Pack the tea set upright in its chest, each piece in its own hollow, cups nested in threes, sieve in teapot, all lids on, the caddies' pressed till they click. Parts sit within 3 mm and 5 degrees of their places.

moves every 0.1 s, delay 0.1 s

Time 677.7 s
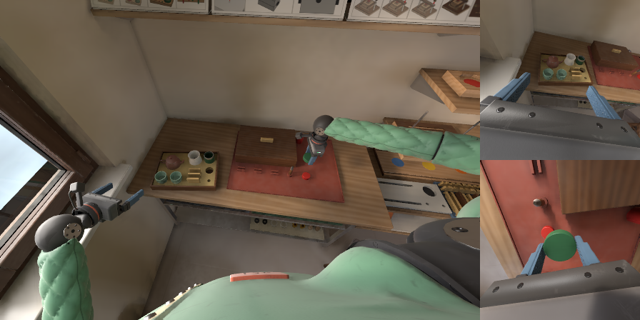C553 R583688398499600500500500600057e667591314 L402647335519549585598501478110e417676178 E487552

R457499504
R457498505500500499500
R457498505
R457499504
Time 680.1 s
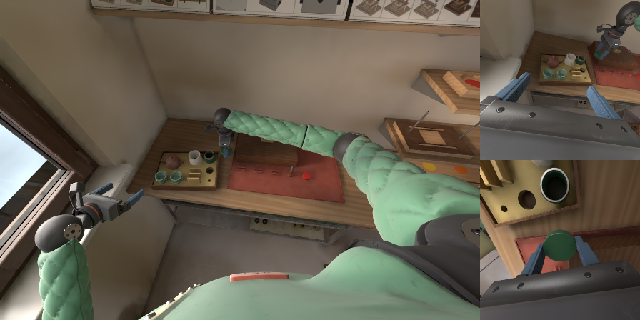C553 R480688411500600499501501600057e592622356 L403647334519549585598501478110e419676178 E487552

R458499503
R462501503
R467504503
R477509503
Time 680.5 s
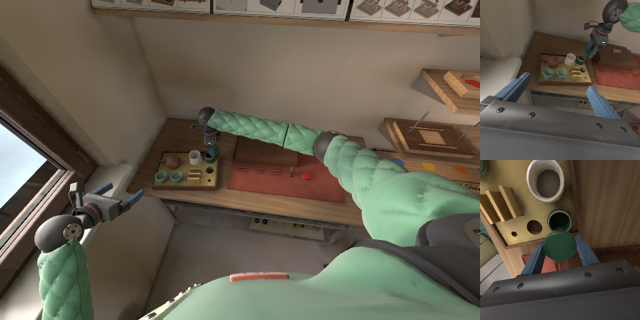C553 R465689412500600499501501600057e580623358 L403647334519549585598501478110e419676178 E487552

R487513503
R494512502
R499507500
R501503499
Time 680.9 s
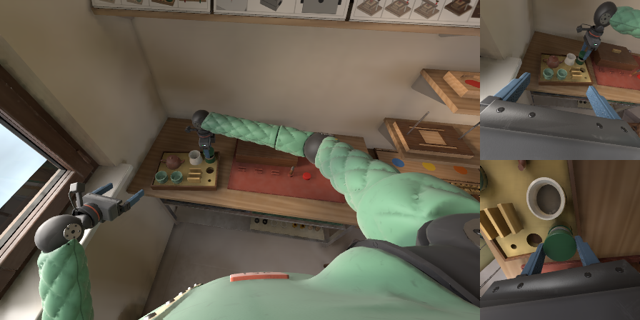C553 R460694413500600499501501600057e572625358 L403647334519549585598501478110e419676177 E487552

R501500499
hold
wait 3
R502499499
hold
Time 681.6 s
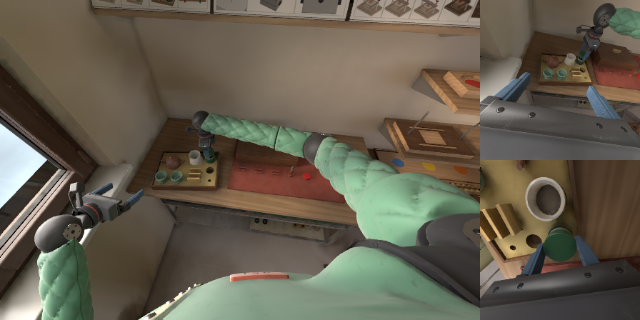C553 R460694413500600499501501600057e572625358 L403647334519549585598501478110e419676178 E487552

hold
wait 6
R501500500
R501501500
R501503499
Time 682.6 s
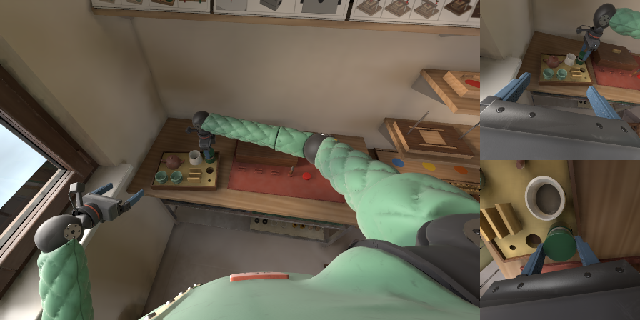C553 R460695414500600499501501600057e572625358 L403647334519549585598501478110e419676178 E487552

R501503499
R501503499
R501502500
hold
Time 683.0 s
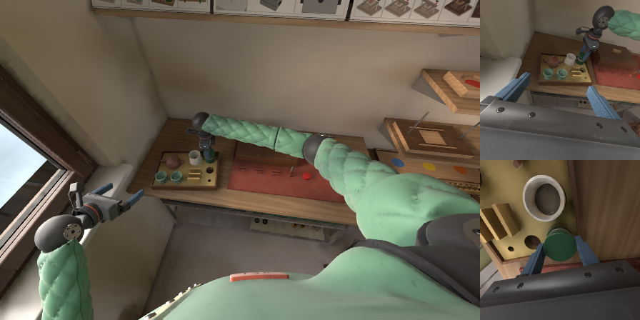C553 R460697414500600499501501600057e572626358 L403647334519549585598501478110e419676178 E487552

R501499499
hold
hold
hold
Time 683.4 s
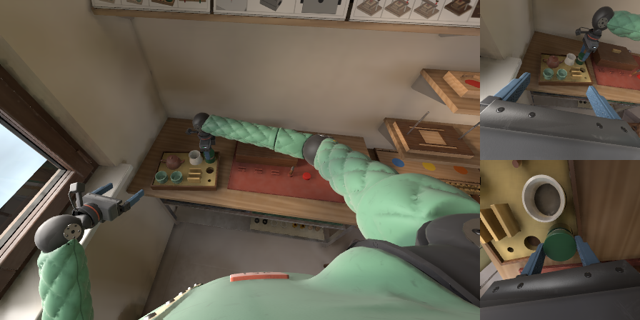C553 R460697414500600499501501600057e572626358 L403647334519549585598501478110e419676178 E487552

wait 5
R501499499
R501500499
R501501500
R501501500
R501501500
R502501499
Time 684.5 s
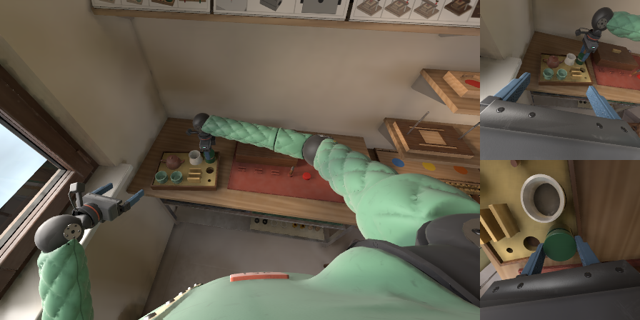C553 R460698414500600499501501600057e571626358 L403647334519549585598501478110e419676178 E487552

R502501499
R502502499
R501498499
hold
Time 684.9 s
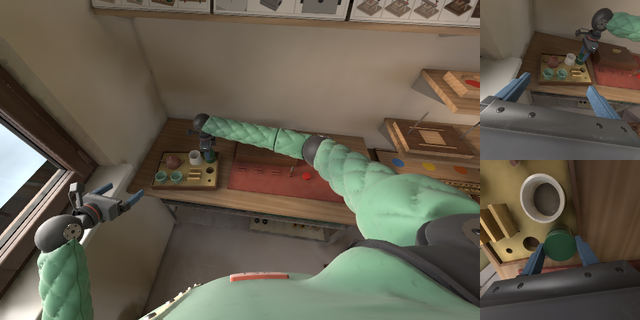C553 R460698414500600499501501600057e571627358 L403647334519549585598501478110e419676178 E487552

hold
hold
hold
hold
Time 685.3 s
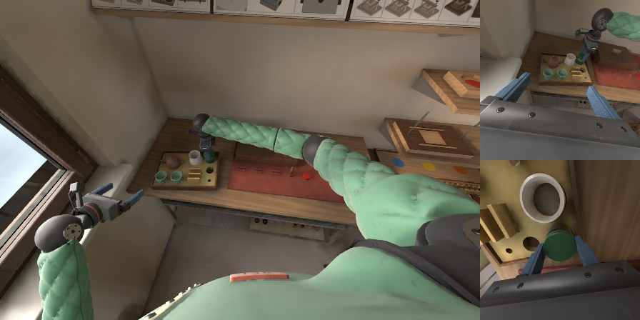C553 R460698414500600499501501600057e571626357 L403647334519549585598501478110e419676178 E487552

hold
hold
R501499500
hold
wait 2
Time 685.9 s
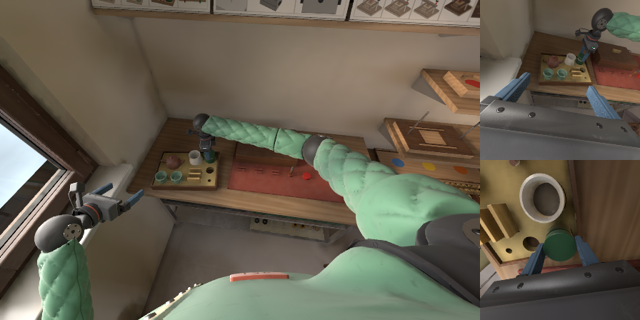C553 R460698414500600499501501600057e571626358 L403647334519549585598501478110e419676178 E487552

R501499499500500500492
R501501499
R501502499
R501503499
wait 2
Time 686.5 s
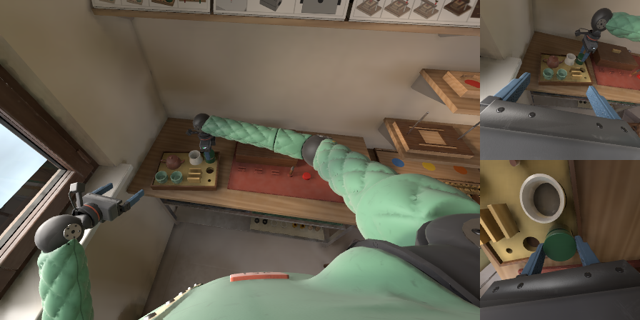C553 R460699414500600499500501600057e570627358 L403647334519549585598501478110e419676178 E487552

R502502500
hold
R502502499
R502502498
hold
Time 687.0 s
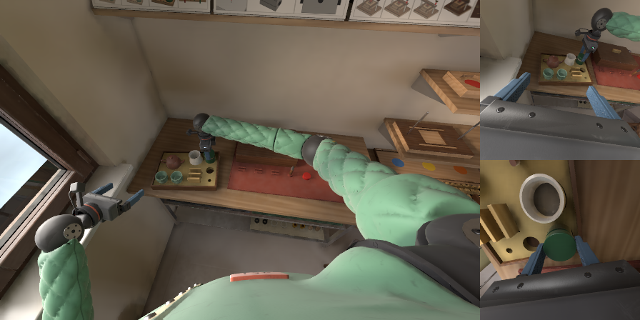C553 R460698414500600499500501600057e571627358 L403647334519549585598501478110e419676178 E487552

R501502498
R500502499
hold
hold
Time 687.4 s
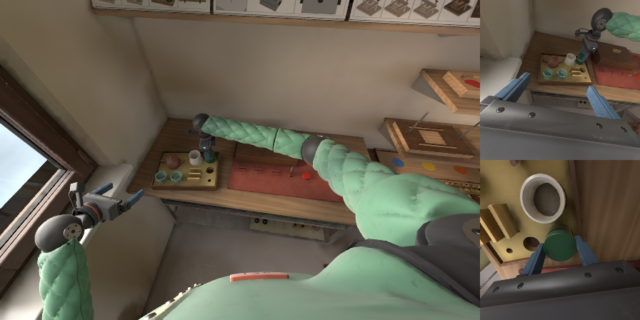C553 R460698414500600499500501600057e570627358 L403647334519549585598501478110e419676178 E487552

R501502500
R501502501
hold
R502501500
R503502500
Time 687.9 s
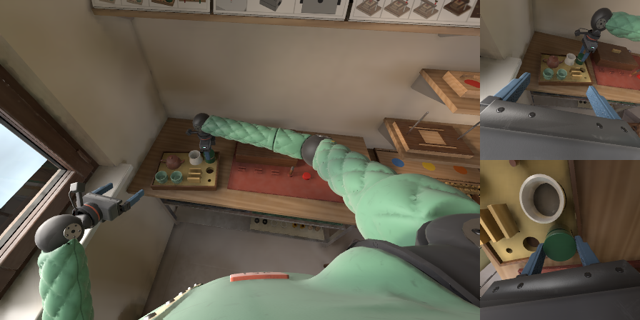C553 R460698414500600498500502600057e570626358 L403647334519549585598501478110e419676178 E487552

R504502500
R504502499
R504502498
R504502498
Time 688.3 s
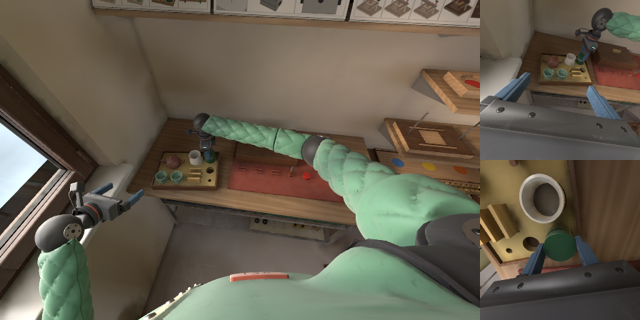C553 R460698414500600499501501600057e571627358 L403647334519549585598501478110e419676178 E487552

R504502498
R503502498
R501502497
R500502498
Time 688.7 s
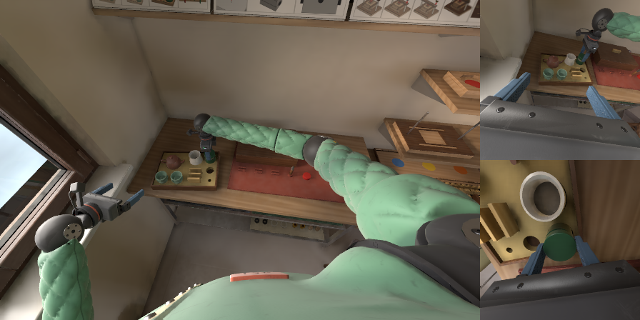C553 R460698414500600499501501600057e572627358 L403647334519549585598501478110e419676178 E487552

R500502499
R499502500
R499502499
R499502499
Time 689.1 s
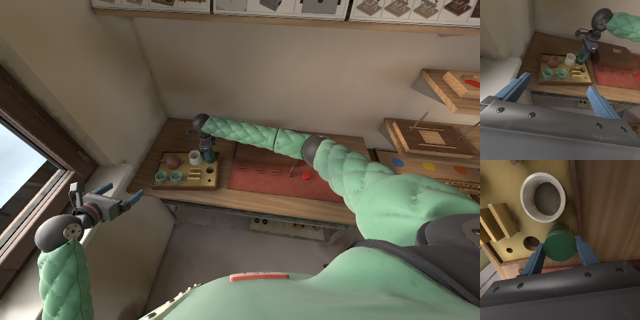C553 R460699414500600499500501600057e570627358 L403647334519549585598501478110e419676178 E487552

hold
R500502500
hold
R501502501
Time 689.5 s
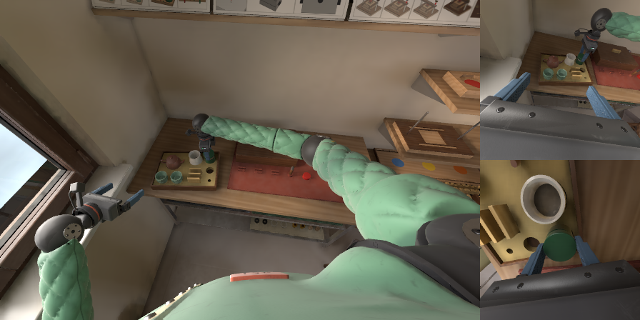C553 R459699414500600499500501600057e570627358 L403647334519549585598501478110e419676178 E487552

hold
hold
R502501501
R504502501
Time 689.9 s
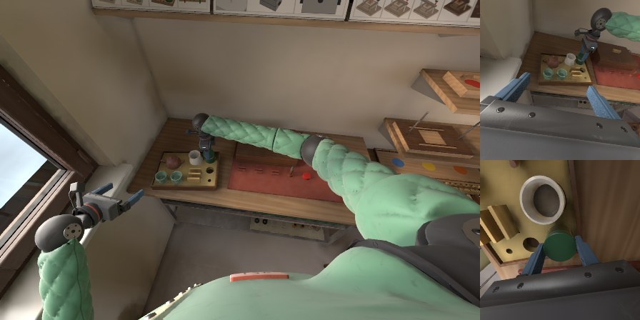C553 R459699414500600498500502600057e570627358 L403647334519549585598501478110e419676178 E487552

R504502500
R505502499
R505502499
R506502498
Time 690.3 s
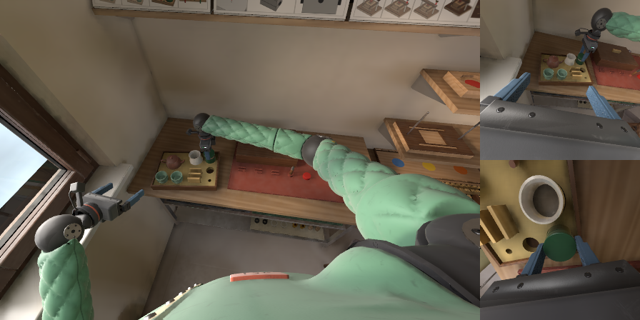C553 R460699415500600499501501600057e571627358 L403647334519549585598501478110e419676178 E487552

hold
R504502498
R503503497
R502502498
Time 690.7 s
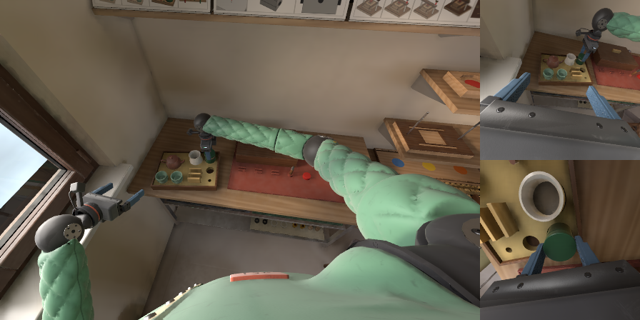C553 R461698414500600499501501600057e572627358 L403647334519549585598501478110e419676178 E487552

R500502498
hold
R499502498
hold
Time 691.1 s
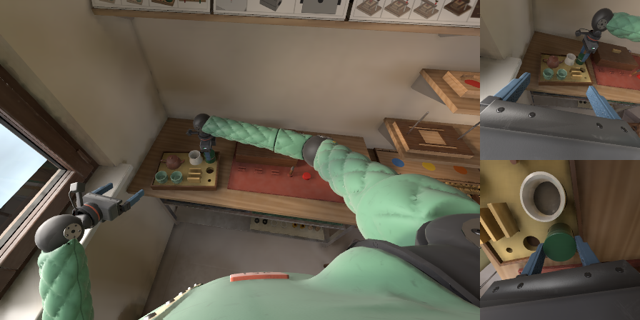C553 R460698414500600499501501600057e571627357 L403647334519549585598501478110e419676178 E487552

R499502499
R501502499
R502502499
hold
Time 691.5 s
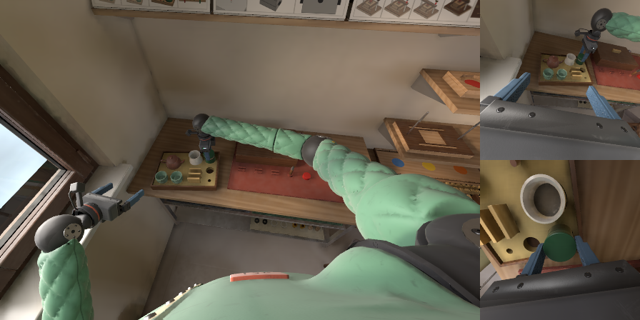C553 R460699414500600499500501600057e571627357 L403647334519549585598501478110e419676178 E487552

hold
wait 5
R501502499
R501502500
R502502500
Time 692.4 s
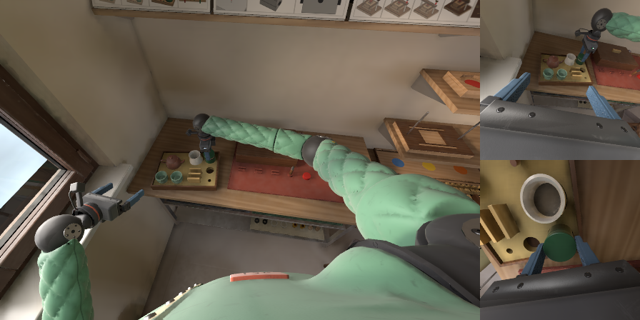C553 R460699414500600499501501600057e570627358 L403647334519549585598501478110e419676178 E487552

R503502500
R503502499
R502502498501502500500
R503502498
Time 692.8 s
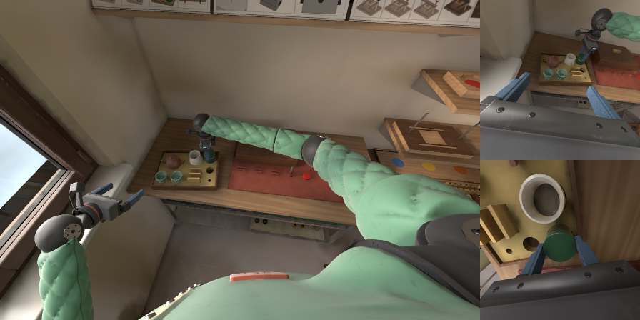C553 R460699414500600499501501600057e571627358 L403647334519549585598501478110e419676178 E487552

R503502499501499500500
R502502500500497500500
R502502500500497499500
R502502499501500499500
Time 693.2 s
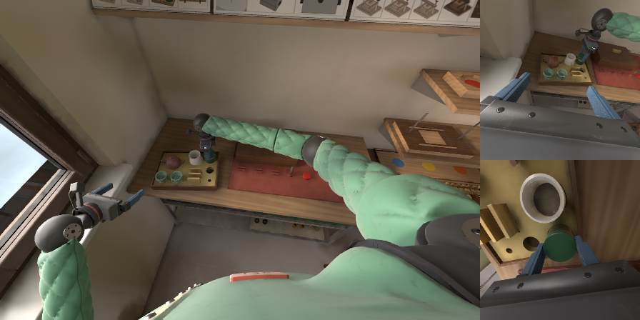C553 R460699414500600498499502600057e571627358 L403647334519549585598501478110e419676178 E487552

R502502498501503500500
R503502498501503500500
R503502499501500500500
R502502499501497500500
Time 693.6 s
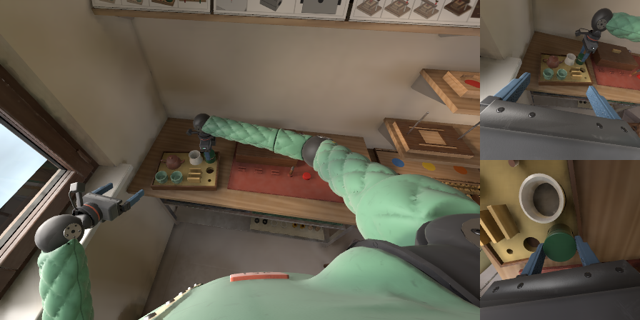C553 R460699414500600499502501600057e571627357 L403647334519549585598501478110e419676178 E487552

R501502499500496500500
R501503499500499499500
R501502500501503499500
R502502500501504500500
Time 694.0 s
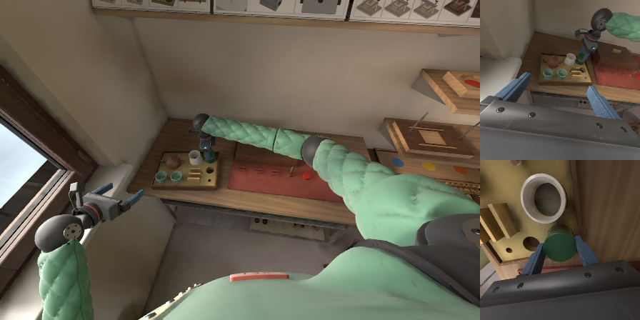C553 R460699414500600498500502600057e570627358 L403647334519549585598501478110e419676178 E487552

R502502499501501500500
R502502498501498500500
R502502499501496500500
R502502500501498500500
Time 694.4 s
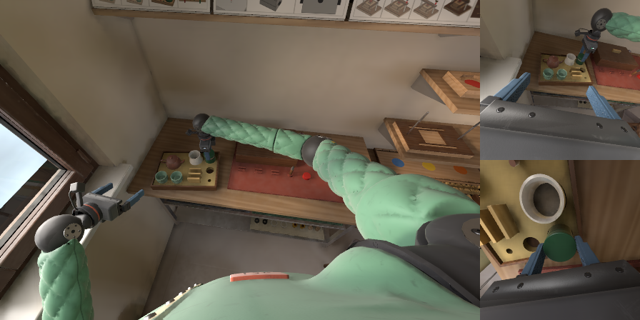C553 R460699414500600499499501600057e571627358 L403647334519549585598501478110e419676178 E487552

R502502500501502500500
R503502499500504500500
R504502498
R503502498501499500500
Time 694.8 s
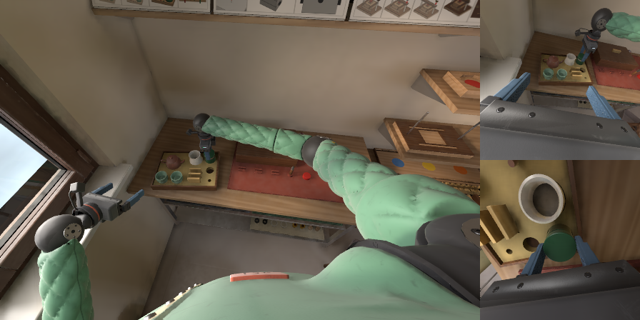C553 R460699414500600498502502600057e571627357 L403647334519549585598501478110e419676178 E487552

R503502499501496500500
hold
R502502499501500499500
R502502498501503499500
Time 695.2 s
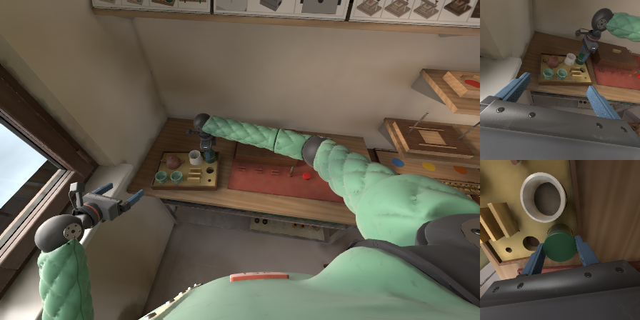C553 R460699414500600499500501600057e571627357 L403647334519549585598501478110e419676178 E487552

hold
R502502499501500500500
R501502499501497500500
R500502500
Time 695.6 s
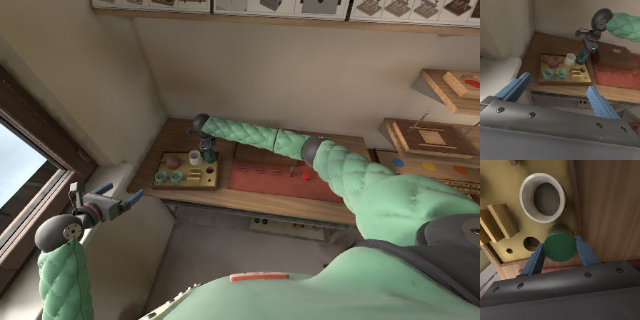C553 R460699414500600499500501600057e571627357 L403647334519549585598501478110e419676178 E487552

hold
R501502499500503500500
R501502499
R501502500
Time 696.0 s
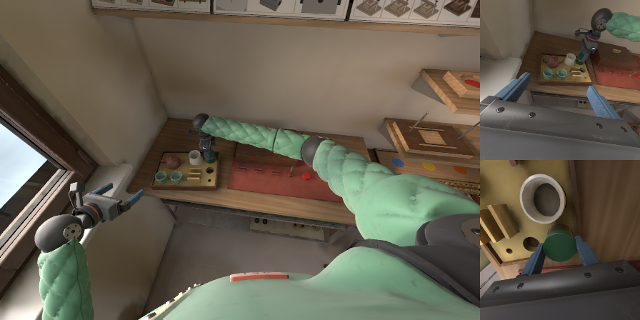C553 R460699414500600498502502600057e570627357 L403647334519549585598501478110e419676178 E487552

R501502500501498500500
R501502500501497500500
R502501500
R503502500501502500500
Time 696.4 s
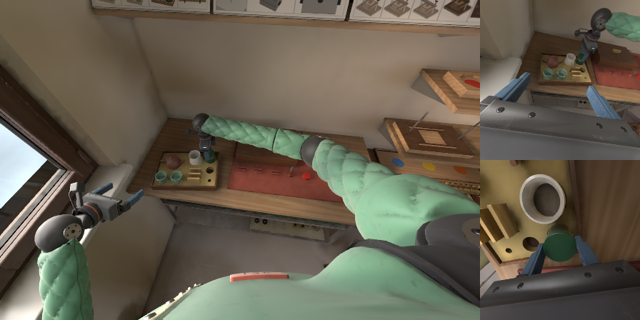C553 R460699414500600499499501600057e570627358 L403647334519549585598501478110e419676178 E487552

R503502499501504500500
R503502499501502500500
R504502499501498500500
R504502499501496500500
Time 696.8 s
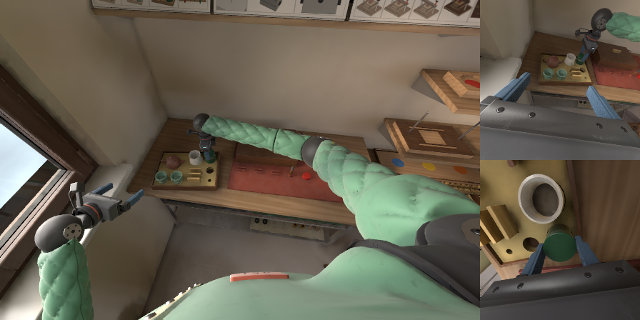C553 R460699414500600499501501600057e571627357 L403647334519549585598501478110e419676178 E487552

R504502498
R503502498501501500500
R503502499501504499500
R503502498
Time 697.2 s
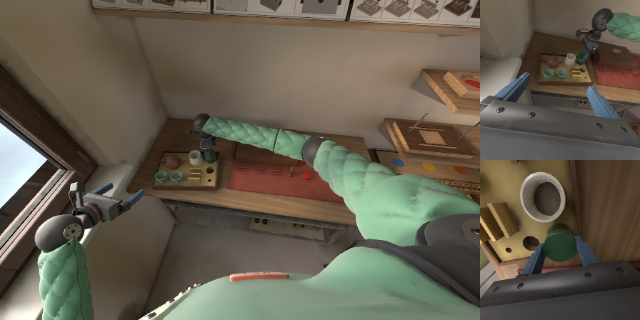C553 R460699414500600499501501600057e571628357 L403647334519549585598501478110e419676178 E487552

R503502498500499500500
R502502498500496500500
R501502499
R500502499501500499500
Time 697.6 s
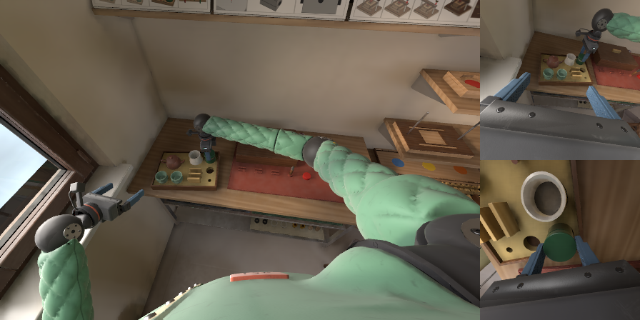C553 R460699414500600499499501600057e571628357 L403647334519549585598501478110e419676178 E487552

R501499499500503500500
R503499499
R503501499
R501503499
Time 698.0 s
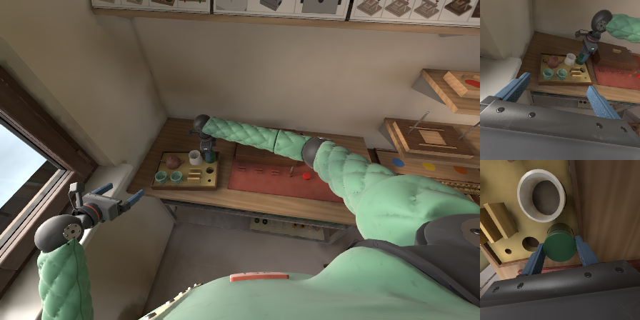C553 R461700413500600499501501600057e571628356 L403647334519549585598501478110e419675177 E487552

R501505499
R502506499
R502506499
R501507499500500500500
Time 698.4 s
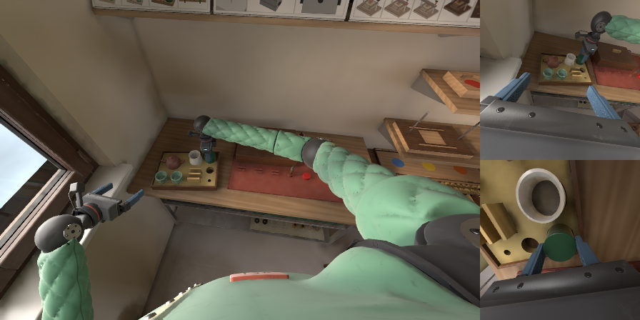C553 R460701414500600499501501600057e571628357 L403647334519549585598501478110e419676178 E487552

R501508499500500500500
R502509499
R502509499501500500500
R502510499
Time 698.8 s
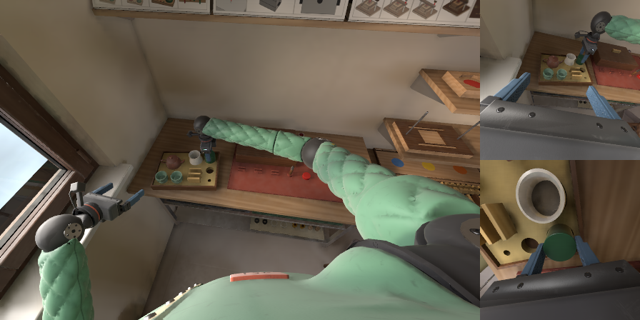C553 R460701414500600500501500600057e570629357 L403647335519549585598501478110e419676179 E487552

hold
R502511499500500500500
R501499500
hold
hold
